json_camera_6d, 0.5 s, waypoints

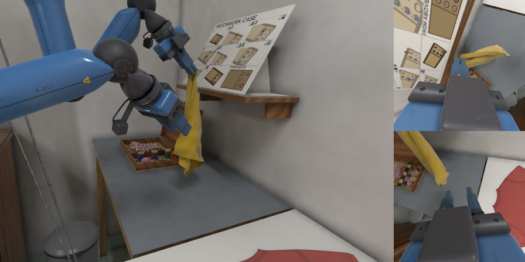R -45 -10 586, 43 51 75, 79 19 -58, 36. L -18 -190 743, 57 66 49, -58 75 -33, 2. Base. Camera 420, 6 -97 -24
{"right": {"position": [-0.045, -0.010, 0.586], "rotation": [0.439, -0.841, 0.316, 0.789, 0.193, -0.583], "gripper": 0.036}, "left": {"position": [-0.018, -0.190, 0.743], "rotation": [0.580, 0.096, -0.809, -0.578, 0.749, -0.325], "gripper": 0.002}, "base": [0.000, 0.000, 0.000]}

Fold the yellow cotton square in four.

{"right": {"position": [-0.045, -0.010, 0.586], "rotation": [0.445, -0.838, 0.315, 0.789, 0.200, -0.581], "gripper": 0.036}, "left": {"position": [-0.018, -0.191, 0.744], "rotation": [0.582, 0.098, -0.807, -0.583, 0.742, -0.330], "gripper": 0.000}, "base": [0.000, 0.000, -0.001]}
